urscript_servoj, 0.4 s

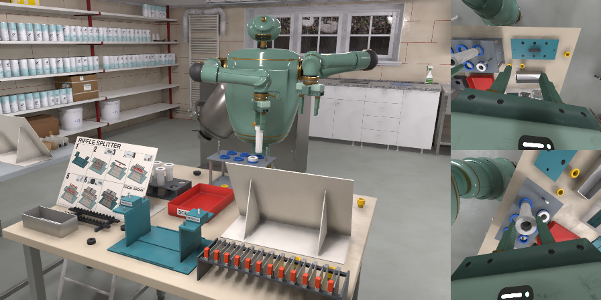R joints 92 7 -96 104 -122 102 -57, 338 38 292, 0 0 -100, 85 53 0, 41. L joints 112 57 -104 119 135 -106 69, 381 252 375, 0 0 -100, 42 91 0, 58. Torso joints 508. Base. Camera 2051 271 663, -94 -22 -27, -23 97 1
servoj([1.6094, 0.1175, -1.6744, 1.8098, -2.1361, 1.7726, -0.9878]) # right
rq_move(160) # right
servoj([1.9515, 0.9934, -1.8117, 2.0758, 2.3572, -1.8568, 1.2087]) # left
rq_move(121) # left
set_torso([0.508])
set_base([0.000, 0.000, 0.0000])

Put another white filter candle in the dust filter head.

servoj([1.5793, 0.1166, -1.6725, 1.8067, -2.1678, 1.7777, -0.9892]) # right
rq_move(174) # right
servoj([1.9447, 0.9942, -1.8124, 2.0765, 2.3490, -1.8515, 1.2062]) # left
set_torso([0.510])
set_base([0.000, 0.000, 0.0001])
